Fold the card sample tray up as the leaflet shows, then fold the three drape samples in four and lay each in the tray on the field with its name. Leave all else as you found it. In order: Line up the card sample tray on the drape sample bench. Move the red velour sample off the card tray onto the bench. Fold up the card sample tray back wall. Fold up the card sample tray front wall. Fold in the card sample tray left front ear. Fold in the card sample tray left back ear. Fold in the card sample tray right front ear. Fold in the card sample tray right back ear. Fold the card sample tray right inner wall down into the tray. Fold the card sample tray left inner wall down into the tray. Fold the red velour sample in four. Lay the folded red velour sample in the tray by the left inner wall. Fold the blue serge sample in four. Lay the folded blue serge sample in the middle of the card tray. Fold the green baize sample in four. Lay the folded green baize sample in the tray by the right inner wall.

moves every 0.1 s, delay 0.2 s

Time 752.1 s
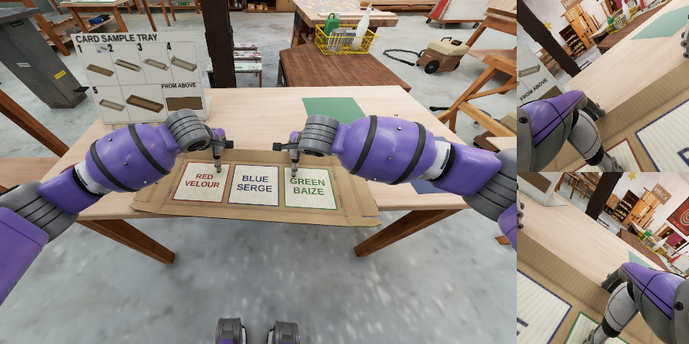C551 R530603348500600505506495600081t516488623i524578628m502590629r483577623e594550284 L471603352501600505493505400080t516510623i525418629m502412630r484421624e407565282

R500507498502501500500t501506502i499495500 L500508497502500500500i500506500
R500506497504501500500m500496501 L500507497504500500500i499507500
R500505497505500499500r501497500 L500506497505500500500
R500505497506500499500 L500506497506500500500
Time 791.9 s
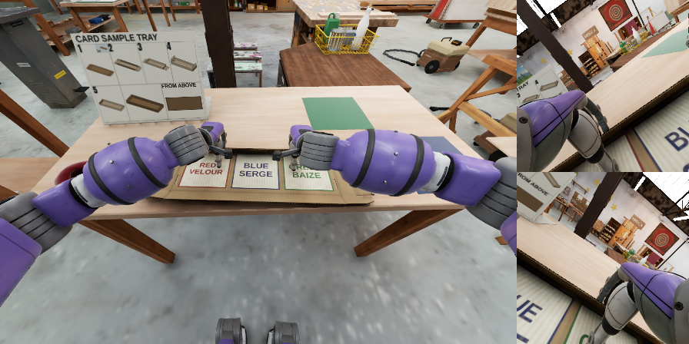C551 R530599355501595531506469595058t514481621i521552621m504557623r488551614e595552282 L470599359503595531493531405051t516519621i522453618m504453614r488454612e405567278

Ri500496498m501489493r499498499 Lt502491503i497510493m500502499r501505496
Rt502506502m501489492 Li496510493m500505497
Rm501490492r501495497 Lt503493503i499510492
R500509498 L500508499
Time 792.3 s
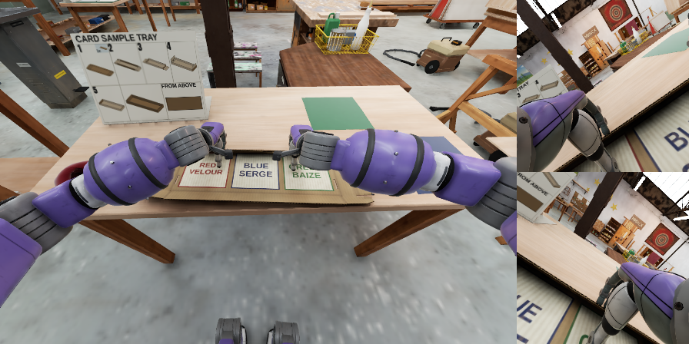C551 R530599355501595531506469595052t514481620i521548619m503549618r489547611e595552282 L470599359503595531493531405047t515518620i521457616m505457612r489459609e405567278

Ri500497498 Li499504498
Ri499495497m500494496r500498498 Li500504499
Rt502504501i499494496r499496497 Li500505499
Ri499493496m500495497 Li499506498
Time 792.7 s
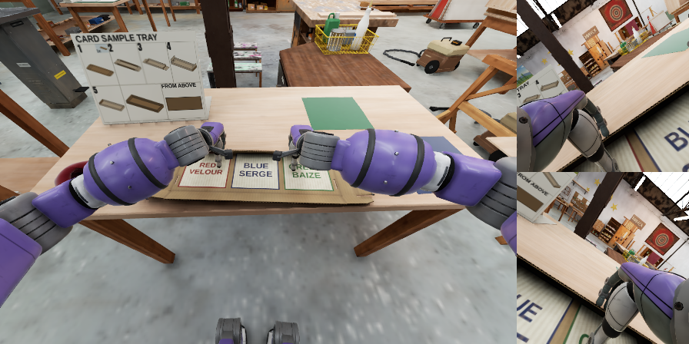C551 R530599355501595531506469595049t515482621i521546618m505546615r490543608e595552282 L470599359503595531493531405044t515518621i520459614m505460610r490461607e405567278

Rt502503501 Lm500501498
Li500507494m500502495r500503495
Li499505495m500502496
Li499503496
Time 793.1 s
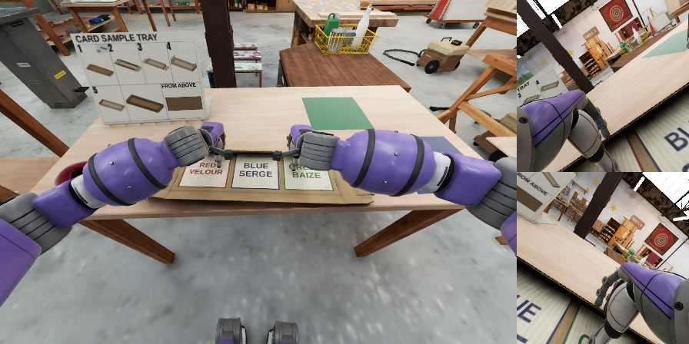C551 R530599355502595531506469595048t515481620i523544617m505544614r489538605e595552282 L470599358503595532493532405042t515518621i520461615m505461607r490462606e404567278

hold
Li499504496
Li499505495
hold
hold
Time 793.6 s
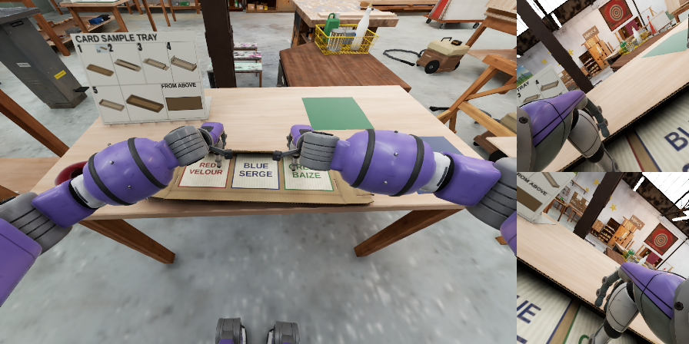C551 R530599355502595532506468595048t515481620i523544617m505544614r489538605e595552282 L470599358503595531493531405042t515518621i520461613m505462605r490464602e405567278

hold
R499511500498500499500 L500511501499499500500
R499513501495500499500 L500512502496499501500
R499514501493500500500 L500513502494499501500
R500515500493500500500i498497499 L500513502494500501500i500503496
R500515500492500500500t501501501i499498500 L500513502494500500500i500504495
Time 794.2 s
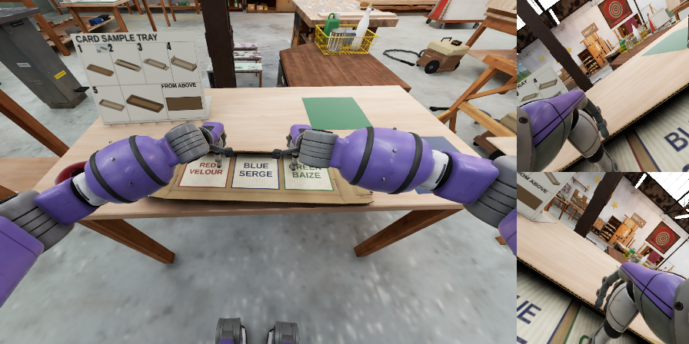C551 R530600356502596527506473596046t515482620i522542615m505543613r489537605e594551283 L471600359502596527494527404041t515518621i520462610m505462605r490464602e406567280

R501516500492500499500t501502501i499498500 L499513502493500501500i501504495
R501517499492500499500 L499514501493500501500i501506495
R501517499492500499500 L500513500494500501500e503498503
Li499505499
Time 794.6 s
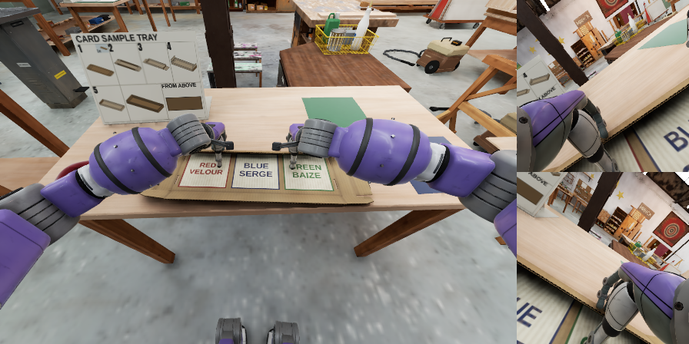C551 R529601356501598518507482598042t516484622i520539612m505543613r489537605e593550285 L471602360501599516493516402040t516518621i520464606m505462605r490464602e408565282

R502515497 L500510499
hold
Li500496504
Li500493506
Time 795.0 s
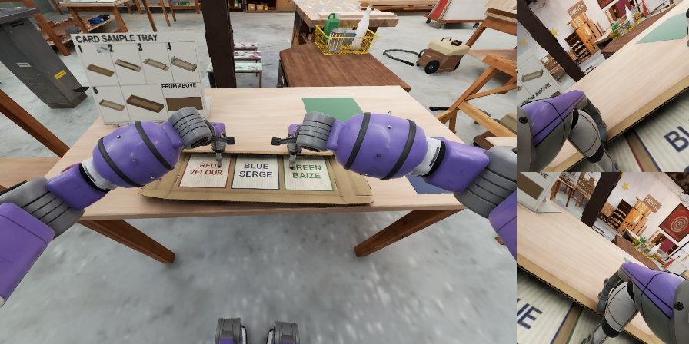C551 R529602357500599513507487599040t516485622i519537610m505543613r489537605e592550285 L471603360501599512493512401038t516518621i520467605m505462605r490464602e409564283

Li501491508
Li502492507
Li502495505
Li501497504
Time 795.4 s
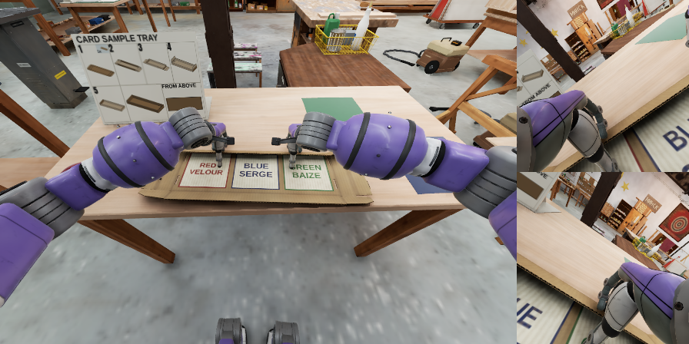C551 R529602357500599513507487599040t516485622i519538611m505543613r489537605e592550285 L471603360501599512493512401039t516517621i519463607m505462605r490464602e409564283

hold
hold
hold
hold
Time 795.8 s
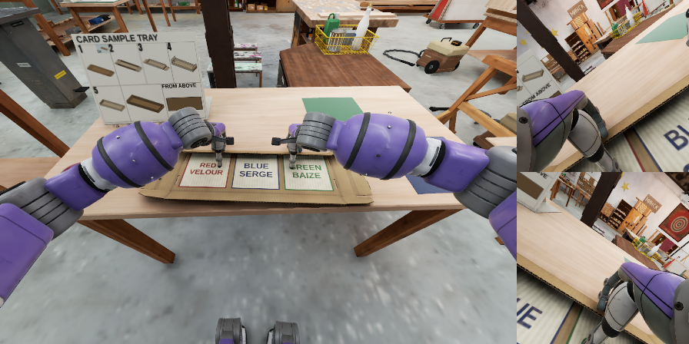C551 R529602357500599513507487599040t516485622i519537610m505543613r489537605e592550285 L470603360501599512493512401040t517517621i520462608m505462605r490464602e408564283

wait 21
R502513495500500499500i500501503 L501509499502500500500t501496501i500502499
R502511495502500499500i500500501m500499500r500501500 L500508498504500500500t500499501i500501500
R502510494503499498500t500499500i500500499m500501500 L500507498505500500500t500499500i500499500
R502509494503499498500t500499500i500501500 L500506498506500501500t500499500m500499500r500499500
R502508495504500499500t500498499i500501500m500502500r500503501 L500505498506500500500i500498501m500498501r500498501
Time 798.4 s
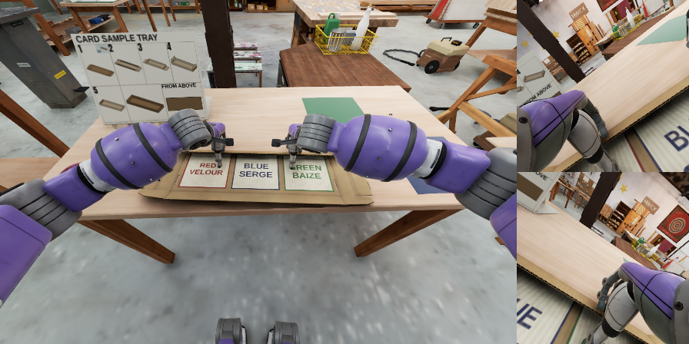C551 R529602356500599516507484598041t517485622i520539611m505543613r489537604e592551285 L470602359502599515493515401041t516518621i520462608m505463605r490464602e408565282

R501507496504500499500t499497499i500501501m500503501r500503501 L500505498506500500500t501498501i500497501m500497501r500497501
R501507496504500499500i502514508m499509504r502514507 L500505498506500500500t501497501i498485508m500490507r499485509
R500507496504499499500t499500500i502534513m499528509r502529512 L500505498506500500500t502495502i498470514m499471514r499471515
R500506496504499499500t497502500i500553512m499533509r501544515 L500504498506500500500t501493503i499456516m499457517r499454516
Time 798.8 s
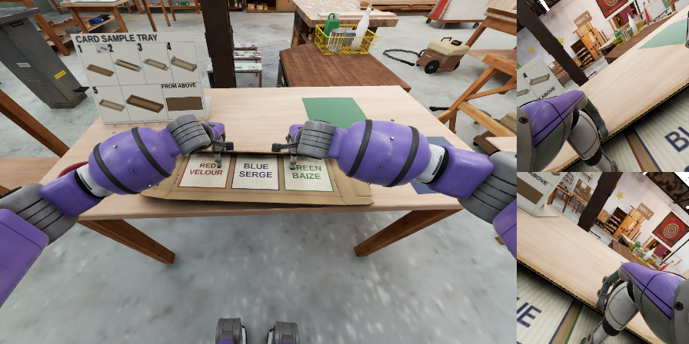C551 R530601356501598521507479597044t517484622i521542612m505546614r489540605e593551284 L470601359502598520493520402044t516518621i520459609m505460606r490461603e407565281

R501506497505500499500t497502501i498550504m499543507r500549511 L500505498506500500500t502491503i500457509m499452511r499463510
Ri499528500r497540503 Lt501491503i502468501m500471505r499472504
Rt497502501i500507500m500517500r498516500 Lt501490503i502484498m500480501r499482500
Ri501500500m500508499r498507499 L500507501t500490503i501492498m500490500r500485499
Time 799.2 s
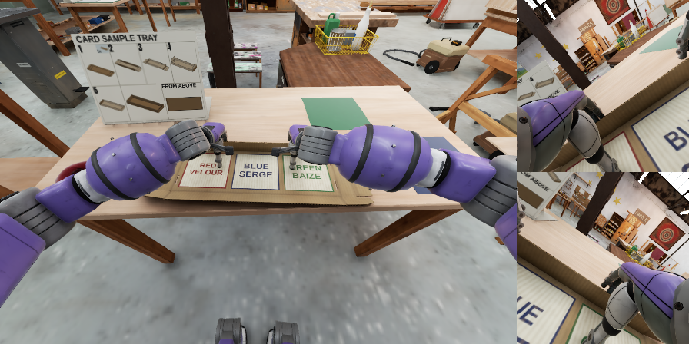C551 R529600355501596526507474596096t517487623i521604625m504596626r490598623e594552283 L471600358502597526493526404096t516517621i520404627m504406625r488411622e406566279

Rt496502500i500501500 Lt500489503r500490499
Lt500488504
Rr499501500
R502507500t496502500m500501500e501500500 L499506502t500488503m500499500r500499500
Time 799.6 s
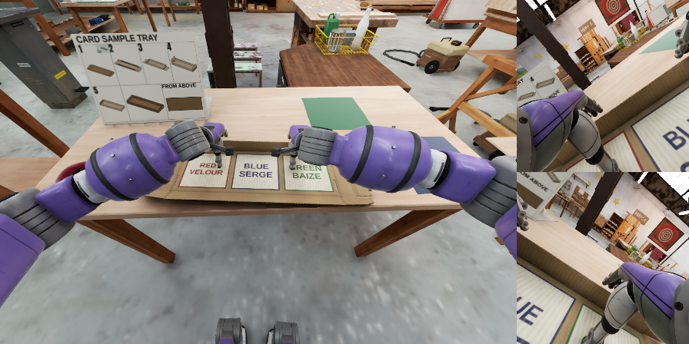C551 R529600355501597526507474596096t516487623i522603625m504604625r488605622e594552283 L471600358502597525493526404096t515515622i521396625m504396625r488396621e406566279

R502501501i500502499m500503500r500502500 L499500502t500487503i500498499m500498500r500498500
R502494501t495502500m500502500r500502500 L499493502m500498500
R502487502 L500487503
R500483498t501500500 L501483499t500504499e498492503
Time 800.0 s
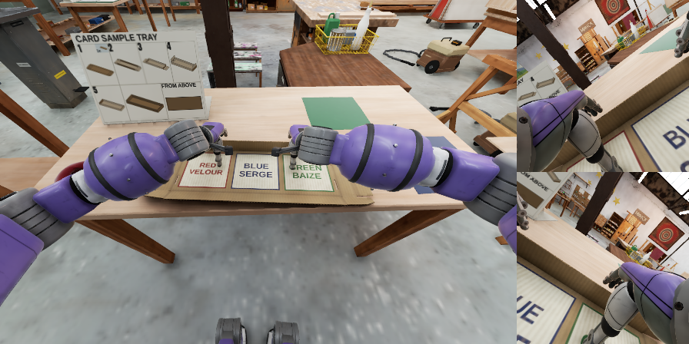C551 R530599354502597526507474596096t513489623i522605624m504606625r488607622e595551282 L470599358502597526493526404095t516505625i521395624m504394625r488394621e405566279

R499487486498499499500t503499500 L500486487498499500500t500508498e495491500
R499492475494499500500 L498491474495499500500t500508498e492493496
R499494467492499500500 L498495465493499500500t500505499e490496494
R499495464492499500500 L499497463492499501500e491497494
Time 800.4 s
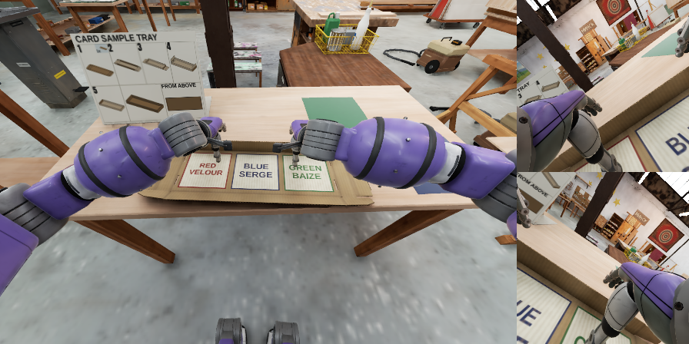C551 R530594349502597523506476597096t514488623i522606624m504606625r488607622e597548282 L470593353502597524494524403096t515510623i521394624m504394625r488393621e403563279

R498498463492500500500 L499499462492500501500
R498502464493500500500 L498502464492500500500
R498505464493500500500e505500495 L498505463492500500500
R499504464493500500500e505499496 L498504463493500501500
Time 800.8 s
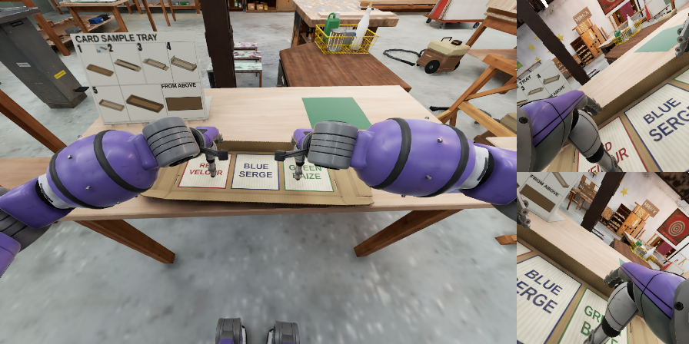C551 R529593334501599513505486599096t515488623i522606624m504606625r488607622e599547279 L469593337501599514495514401096t515512623i521394624m504394625r488393621e399562275

R499505466493500500500e504501497 L499505465493500501500
R498507469494500500500e502504497 L500506469494500500500
R498509481496500500500 L500508481496500500500
R499513493497500500500 L499513494497500501500
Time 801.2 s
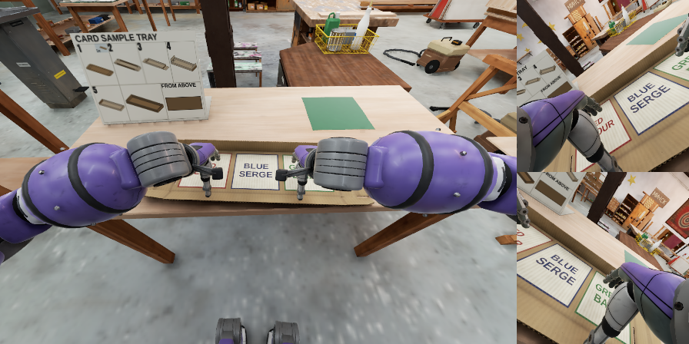C551 R528594321501600506505494600096t515488623i522606624m504606625r488607622e601547278 L469594324501600506495506400096t515512623i521394624m504394625r488393621e397562273

R500516499 L500515500
R500514500499500500500 L500514501498500500500
R499509500499500500500 L500509500
R499503500
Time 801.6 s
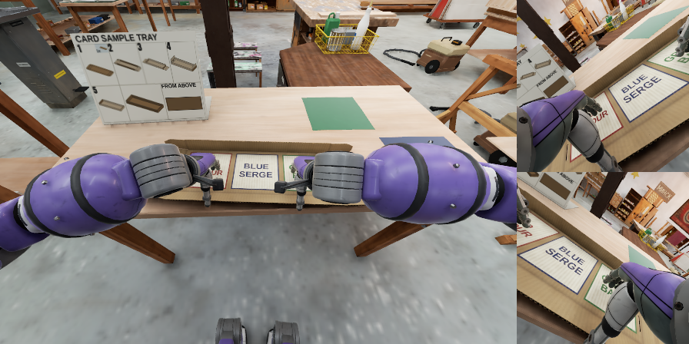C551 R528600317501600502505498600096t515488623i522606624m504606625r488607622e601550277 L469599321500600502495502400096t515512623i521394624m504394625r488393621e396564271

hold
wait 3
R500504501498500500500 L500504500499500500500
R501508501497500500500 L500508500497500500500
R501510501496500501500 L501510500496500500500
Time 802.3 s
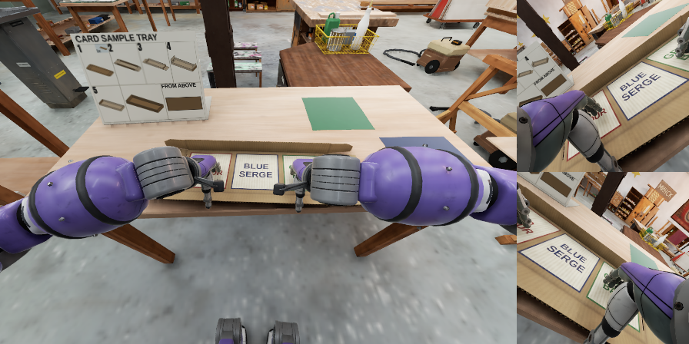C551 R528601317501600501505499600096t515488623i522606624m504606625r488607622e601551277 L468601321500600501495501400096t515512623i521394624m504394625r488393621e396564270

R501509501496500501500 L500509501496500500500
R500508500 L500508500
Rm501501501 L500508500497500500500
Rm501501502
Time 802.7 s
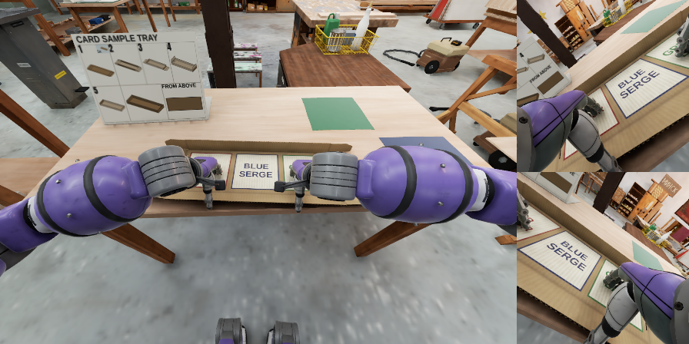C551 R528603318500600498505502600096t515488623i522606624m503606624r488607622e601552277 L469603321500600498495498400096t515512623i521394624m504394624r488393621e397565271

hold
R500508499496500500500 Lm500499502
hold
Lm501499502
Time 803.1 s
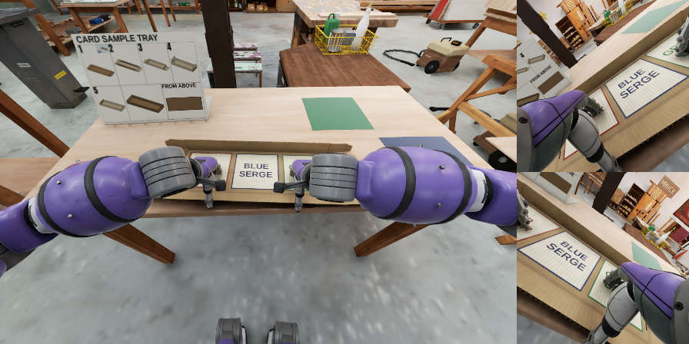C551 R528603318500600499506501600096t515488623i522606624m504606625r488607622e600552277 L469603321500600499495499400096t515512623i521394624m504394624r488393621e397565271

R501508500
hold
hold
Rm501502502
R500508500
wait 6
Rm501503500
hold
hold
Lm501498501
hold
hold
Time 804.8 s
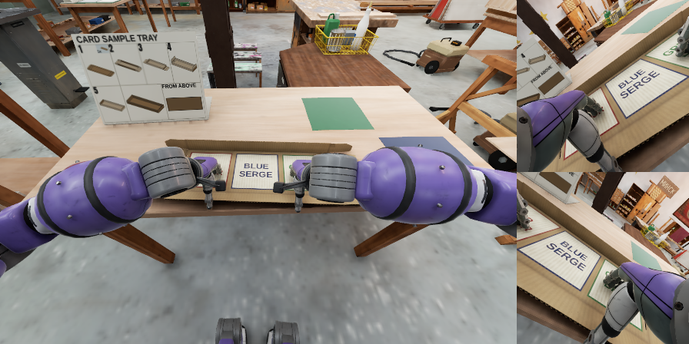C551 R528603318500600499506501600096t515488623i522606624m504606625r488607622e600552277 L469603321500600499495499400096t515512623i521394624m504394625r488393621e397565271

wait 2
Rt503516502
Rt504525503
Rt504524502
Rt505532499
Rt506533497
Rt506533495 Lm502501501
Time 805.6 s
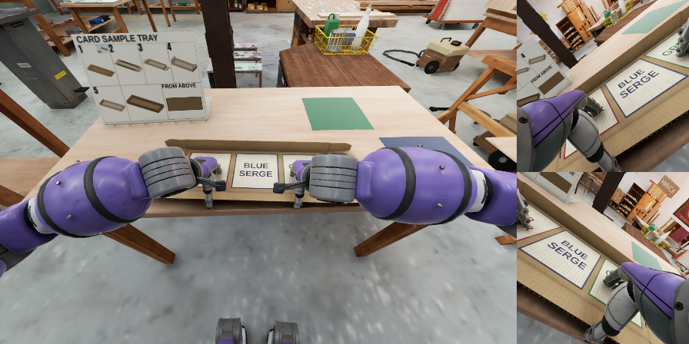C551 R528603318500600499506501600091t517503625i522606624m504612624r488607622e601552277 L469603321500600499495499400096t515512623i521394624m504392625r488393621e397565271

Rt506531492 Lm502503501
Rt505524494m500489503 Lm502505502
Rt504512499 Lm502507502
Lm502508502
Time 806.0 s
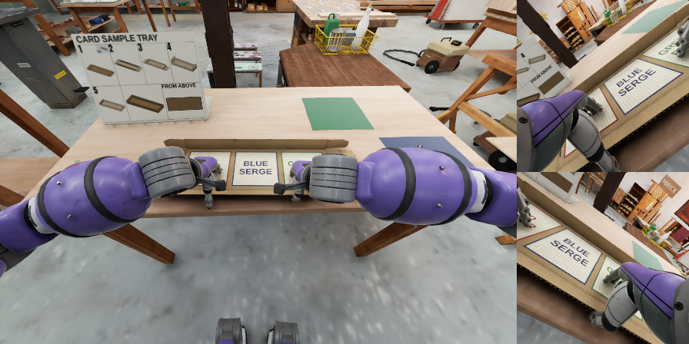C551 R528604318500600498505502600071t521526623i522607624m505619623r488607622e601552277 L468603321500600499495499400096t515512623i521394624m504388624r488393621e397565271

Lm502509502
Lm502510503
Lt501494502m502511503
Lt502485502
Lt503481503
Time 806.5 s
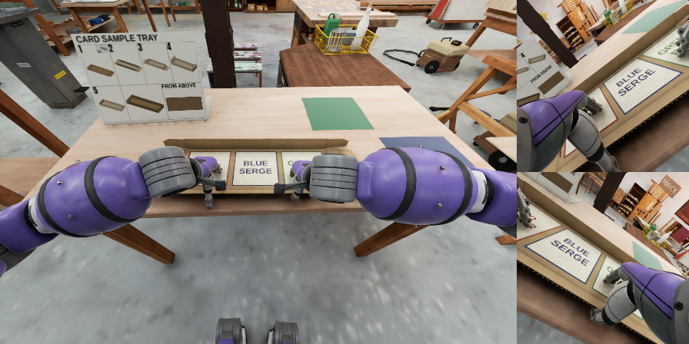C551 R528604318500600498505502600067t522530624i521607624m505618623r488607622e601552277 L468603322500600499495499400096t515512623i521394624m504388624r488393621e397565271

Lt502484501
Lt502485499
Lt502487498
Lt503484497
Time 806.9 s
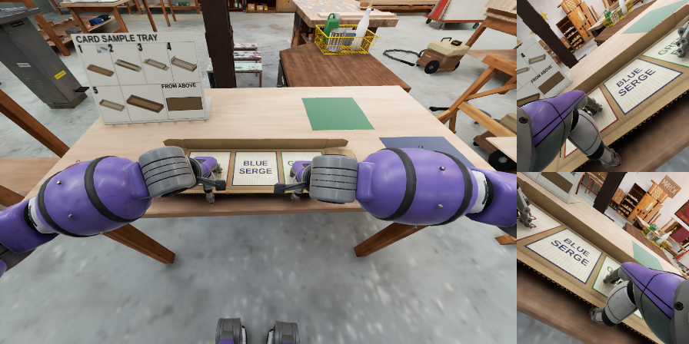C551 R528604318500600499505501600068t522529624i521607624m505618623r488607622e601552277 L468603322500600499495499400086t518492626i521394624m504389625r488393621e397565271

Lt503479495
Rt497479500 Lt504477494
Rt496476500 Lt503480496
Rt496475500m500491503 Lt502484499
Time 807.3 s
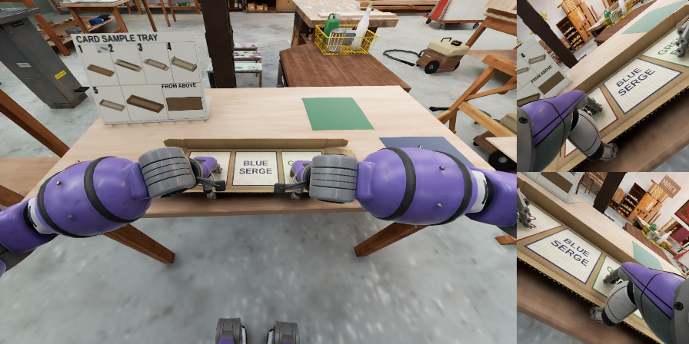C551 R528604318500600498505502600066t523531624i521606624m505618623r488607622e601552277 L468603321500600499495499400073t520478623i521394624m504387624r488393621e397565271

Rt499495500 Lt501488500
Rt502507501
Rt502511501
R501505500495500500500 L501505502494500500500
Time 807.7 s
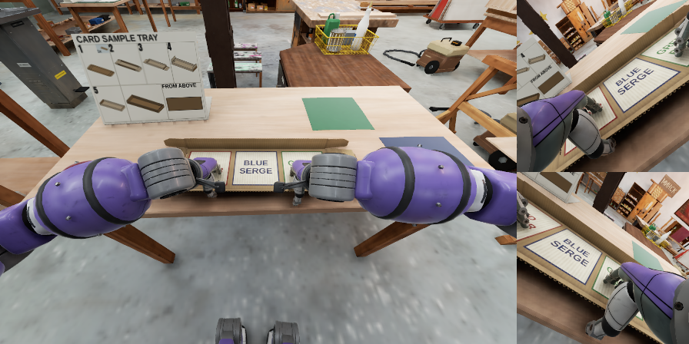C551 R528604318500600498506502600088t519509624i521606624m504617623r488607622e601552277 L469603321500600499495499400069t520475624i521394624m505387624r488393621e397565270

R501504501492500500500t501504500m501492503 L501504503491500500500
R501503501491500500500m500491503 L501504503490500500500
R501502501490500500500 L501504503490500500500
R501502501490500501500 L501504502489500500500t499512501
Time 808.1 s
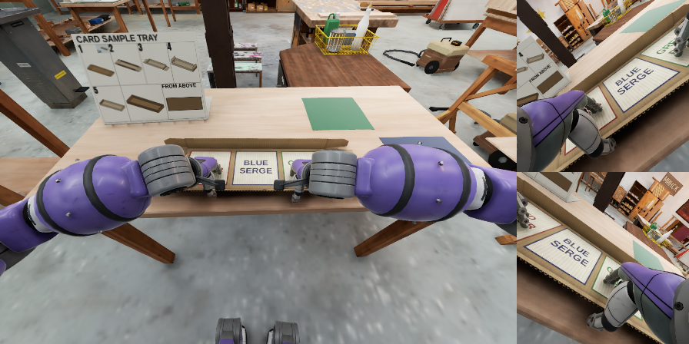C551 R528603319500600496506504600078t521518625i522606624m505616623r488607622e600551278 L469603321500600497495497400069t520474624i521394624m505387624r488393621e397565271

R501502501490500501500 L501503502488500500500t498519501
R501503500490500500500 L501503501488500501500t497522500e505495511
R501503500490500500500 L500504501488500501500t497511499
Rt500502500 Lt499496499
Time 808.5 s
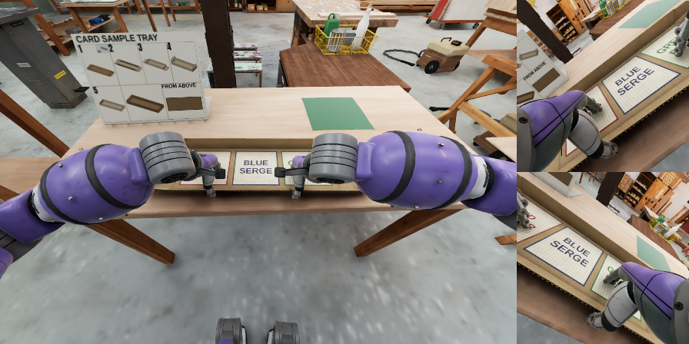C551 R528601319499599486505514599078t522518625i522606624m505616623r488607622e600549279 L469601322499599488495488401084t519490625i521394624m504389624r488393621e399563275

Rt499504500 Lt501487500
Rt499505500 Lt503480500
Rt498506500 Lt504474499
Rt499509500 Lt504475498
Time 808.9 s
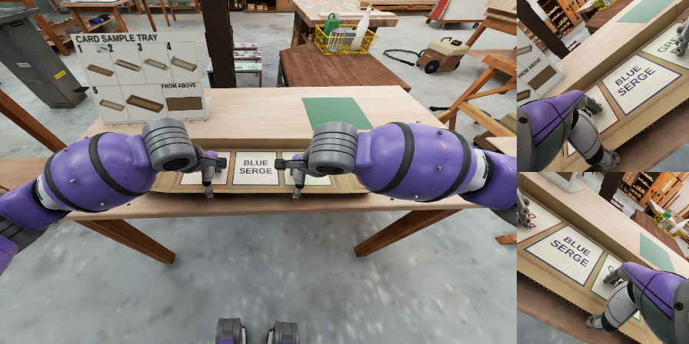C551 R528601319500598482505518598081t521515625i522606624m505616623r488607622e599549280 L469601322499599483495483402087t517493624i521394624m505389625r488393621e400562276

Rt500516499 L501508500495500499500t503477498m501513503
Lt503478497m501512503
Rt501513499m500490503
Rt501508499
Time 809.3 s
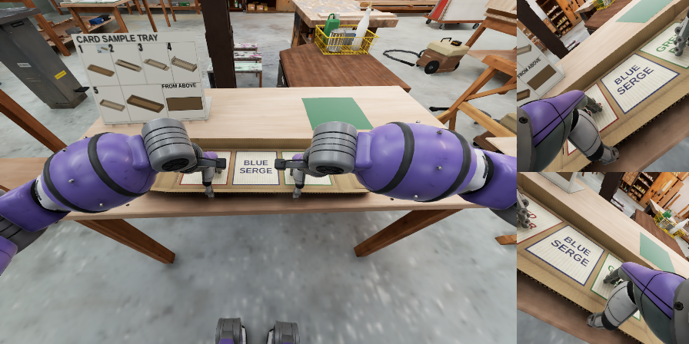C551 R528601319499598482505518598076t521521626i522606624m504618623r488607622e599549280 L469600322499598482495482402081t519487625i521394624m505388624r488393621e399562276

Rt501505499 L500508500
Rm500491503
hold
hold
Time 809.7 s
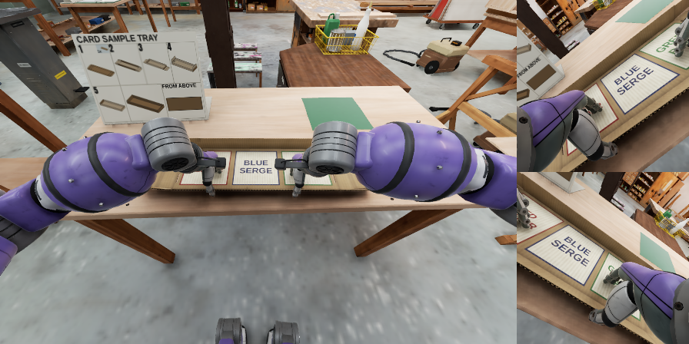C551 R528601319499598482505518598072t521525625i522606624m504617623r488607622e599549280 L469600322499598482495482402077t520482625i521394624m505387624r488393621e399562276

hold
Lt501489500
Lt501485500
Lt501487500
Lt501484500
Lt501480498
Lt502475496
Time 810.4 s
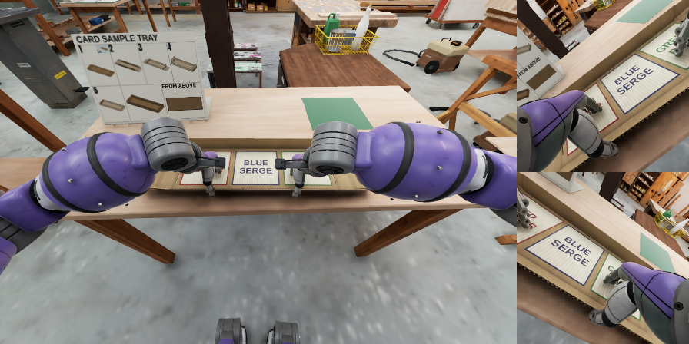C551 R528601319499598482505518598072t521525625i522606624m504617623r488607622e599549280 L469600322499598482495482402077t520483626i521394624m505388624r488393621e399562276

hold
hold
hold
hold
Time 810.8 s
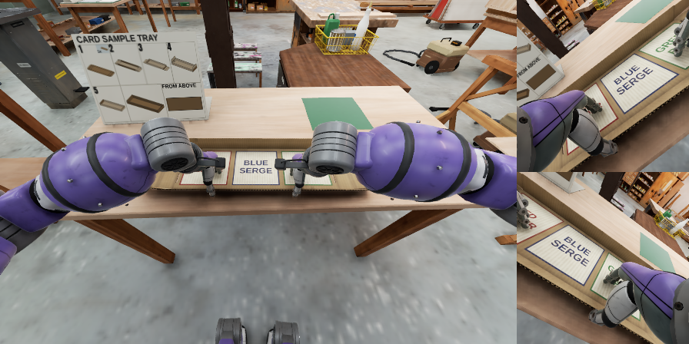C551 R528601319499598482505518598071t521525625i522606624m504617623r488607622e599549280 L469600322499598482495482402074t520480626i521394624m505387624r488393621e399562276

R500506500493500500500 L500507503493500500500
R500505501491500500500e497495505 L501506504491500501500
R501504502489500500500t500502500 L501506504489500501500
R501505501489500501500t500501500m500492503 L501506504489500500500
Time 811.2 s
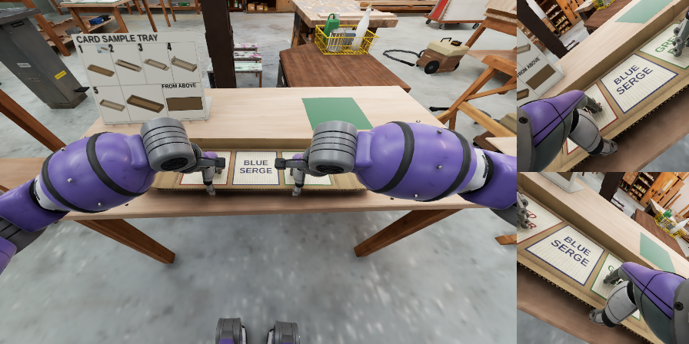C551 R528600320499598479505521598070t521527625i522606624m504617623r488607622e599548281 L469600322499598480494479402072t520478626i521394624m505388624r488393621e400562278

R501505501489500501500 L500507503489500500500
R501506500489500500500 L500507503489500500500t500496496
L500507502490500500500t500499496
Lt499501496
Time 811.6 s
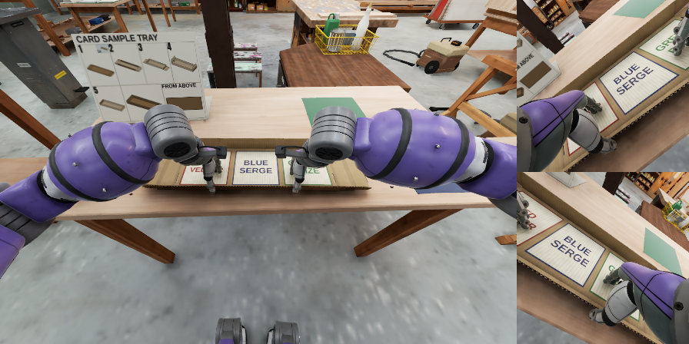C551 R528599320499596471505529596068t521528625i522606624m504616623r488607622e598546282 L469599323498596473495473404069t520476626i521394624m505389624r488393621e402561280

Lt500493496
Rt500503499 L500509498t500485497
Rt500505499
Rt501520497
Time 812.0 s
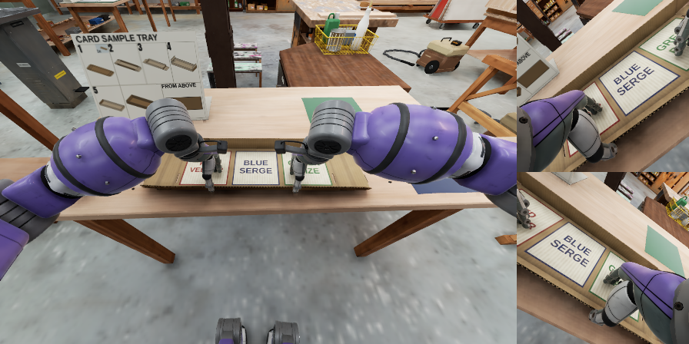C551 R528598320499595470505530595070t521525625i522606624m504616623r488607622e597546282 L469599323498596470495470405075t519482623i521394624m505391624r488393621e402561280

L500509499
Rt501517497
R501509500t501515496
hold
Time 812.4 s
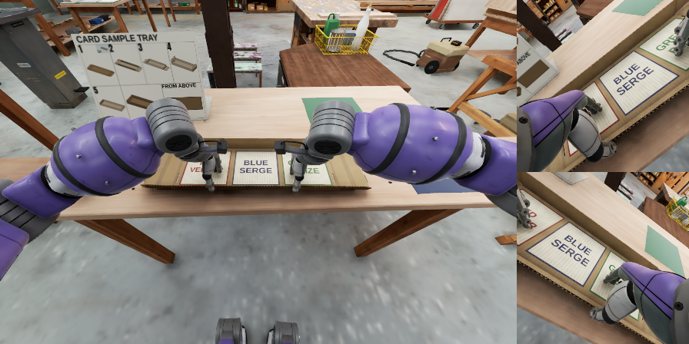C551 R528598320499595469505531595065t521532626i522606624m504618623r488607622e598546283 L469599323498595470495470405072t519479623i521394624m505390624r488393621e402561281

hold
hold
hold
hold
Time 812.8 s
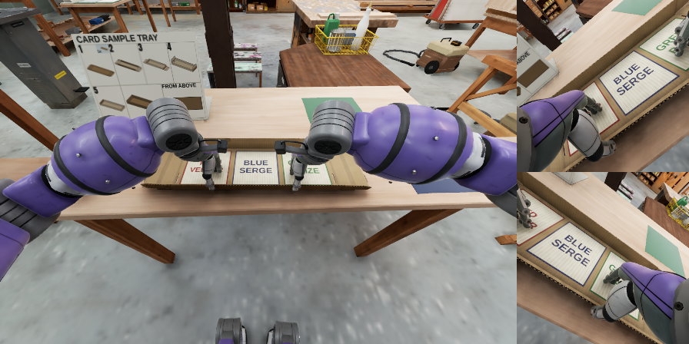C551 R528598320499595469504531595064t521533625i522606624m504618623r488607622e598546283 L469598323498595470495470405071t519478623i521394624m505390624r488393621e403561281

Lt500490502
Lt499494503
hold
hold
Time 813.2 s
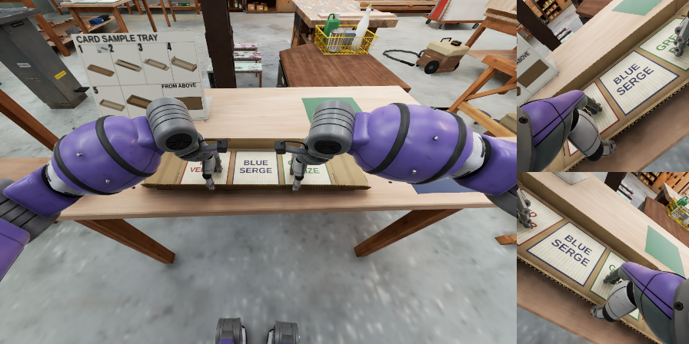C551 R528598320499595469505531595063t521533625i522606624m504617623r488607622e598546283 L469598323498595470495470405070t519477625i521394624m505390624r488393621e403561281

Lt499493500
Lt499493501
hold
hold
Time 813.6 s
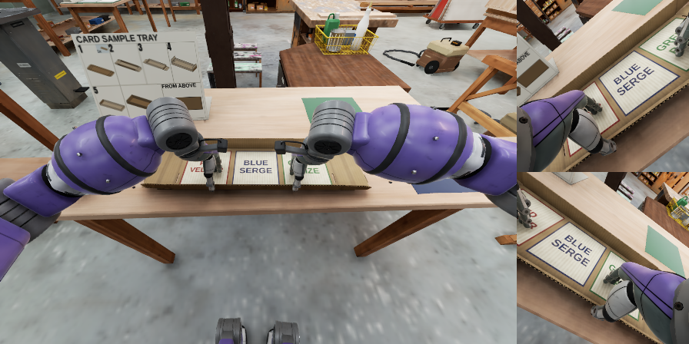C551 R528598320499595469504531595063t521533625i522606624m504617623r488607622e598546283 L469598323498595470495470405071t518478627i521394624m505391625r488393621e403561281

hold
Lt498504499
Lt499504498
hold
Lt499502498
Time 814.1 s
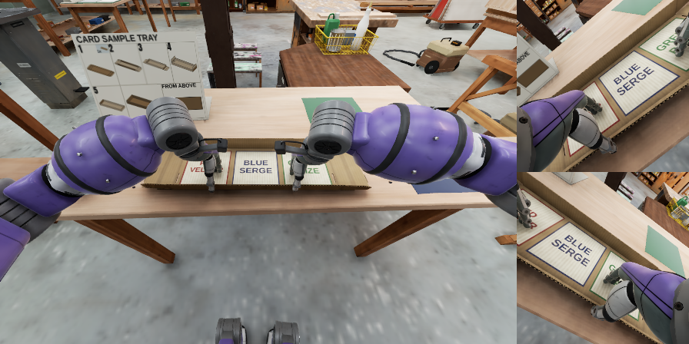C551 R528598320499595469504531595063t521533625i522606624m504617623r488607622e598546283 L469598323498595470495470405073t518480628i521394624m505391625r488393621e403561281

hold
Lt500501499
L500510497494500500500
hold
